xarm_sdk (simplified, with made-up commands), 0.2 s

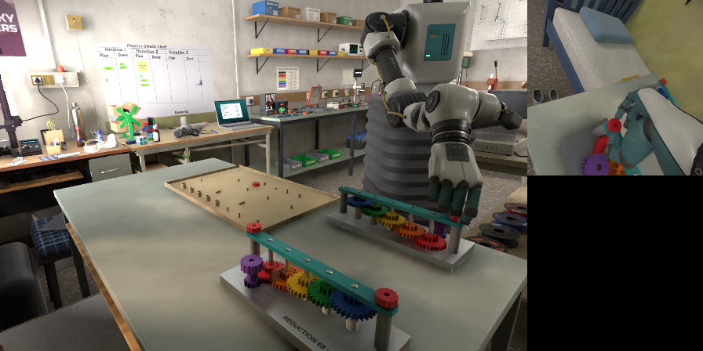R 652 -207 905, 0 -2 -100, 97 -24 0, 12, tips 16 29 106, 18 67 108, 6 45 71, -10 40 64, -21 41 57. Base. Camera 1183 -528 1160, -95 -4 -30, -4 100 -3
arm.set_servo_cartesian([651.7, -206.8, 905.1, -180.0, 0.9, 75.9])
arm.set_gripper_position(106)
arm.move_thumb(16.4, 28.8, 105.9)
arm.move_index(17.9, 66.7, 108.0)
arm.move_middle(6.5, 44.9, 70.6)
arm.move_ring(-9.7, 40.4, 63.6)
arm.move_little(-21.5, 40.8, 57.1)
base.move(0.0, 0.0, 0.0)

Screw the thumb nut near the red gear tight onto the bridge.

arm.set_servo_cartesian([652.1, -205.4, 905.4, -180.0, 0.9, 75.8])
arm.set_gripper_position(133)
arm.move_thumb(11.7, 26.8, 106.0)
arm.move_index(22.9, 68.2, 108.1)
arm.move_middle(6.5, 44.9, 69.9)
arm.move_ring(-9.7, 40.4, 63.1)
arm.move_little(-21.4, 40.8, 57.1)
base.move(0.0, 0.1, 0.0)
